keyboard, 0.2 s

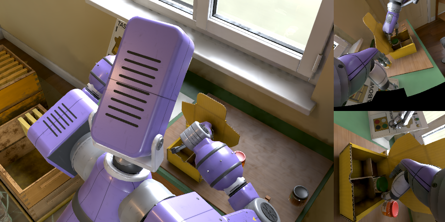R 148 976 767, 42 91 3, -6 0 100, 37, tips 15 11 125, 15 82 126, 6 44 74, -10 41 66. L -38 928 936, 0 100 0, -92 0 40, 73, tips 15 -3 124, 21 -90 125, 4 -91 125, -12 -91 122. Base. Camera 1071, 0 72 69, 100 0 0

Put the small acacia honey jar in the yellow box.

R> r14 s6
